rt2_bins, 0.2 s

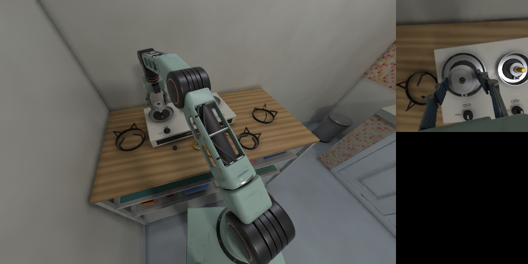R 661 350 1022, 18 9 -98, 47 -88 1, 77. Camera -2 133 1513, 66 -2 -75, -3 -100 0

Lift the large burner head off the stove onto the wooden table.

0 117 120 130 128 128 128 118
